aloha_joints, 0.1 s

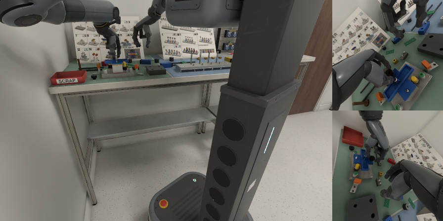R joints 93 60 -98 111 -116 43 -122, 508 -28 988, 0 0 -100, 88 47 0, 36, tips 17 20 124, 26 73 125, 6 73 125, -13 40 66. L joints 37 57 -51 116 53 -55 19, 553 106 944, -1 -1 -100, -73 68 0, 10, tips 17 -30 124, 26 -70 125, 6 -44 74, -13 -40 67. Torso joints 711. Base. Camera -278 454 1104, 68 -55 -48, -63 -78 1
[0.644, 1.004, -0.883, 2.030, 0.932, -0.955, 0.340, 0.11, 0.017, -0.030, 0.124, 0.026, -0.070, 0.125, 0.006, -0.044, 0.074, -0.013, -0.040, 0.067, 1.628, 1.051, -1.704, 1.941, -2.026, 0.743, -2.125, 0.38, 0.017, 0.020, 0.124, 0.026, 0.073, 0.125, 0.006, 0.073, 0.125, -0.013, 0.040, 0.066, 0.711, 0.000, 0.000, 0.000]

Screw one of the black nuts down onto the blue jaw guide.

[0.698, 1.019, -0.897, 1.980, 1.141, -0.917, 0.052, 0.00, 0.018, -0.040, 0.121, 0.025, -0.057, 0.122, 0.006, -0.044, 0.072, -0.013, -0.040, 0.064, 1.627, 1.050, -1.704, 1.938, -2.026, 0.742, -2.126, 0.38, 0.017, 0.021, 0.124, 0.026, 0.073, 0.125, 0.006, 0.074, 0.125, -0.013, 0.040, 0.066, 0.711, 0.000, 0.000, 0.000]
